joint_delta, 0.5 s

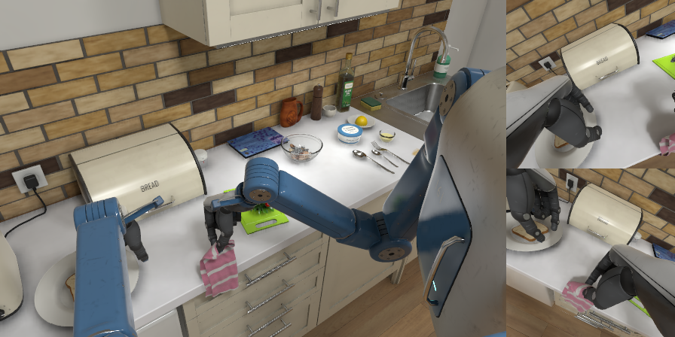R joints 5 12 -12 128 -7 -104 60, 610 -235 1015, 9 23 -97, 72 -69 -10, 0, tips 22 55 175, 23 76 176, 9 64 89, -14 61 80, -31 59 72. L joints 69 13 -81 73 72 -49 18, 804 -164 1039, -16 -16 -97, -72 69 0, 23, tips 22 -35 177, 22 -98 178, 9 -62 105, -14 -57 94, -30 -56 85. Torso joints 568. Camera 370 439 1765, 16 -80 -58, -98 -19 -2

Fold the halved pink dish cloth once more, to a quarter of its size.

R531505556432568512473500t502517494i503483493m500500500r499500500l501500500 L500500500501500500500499t500500500i500500500m500500500l500501499
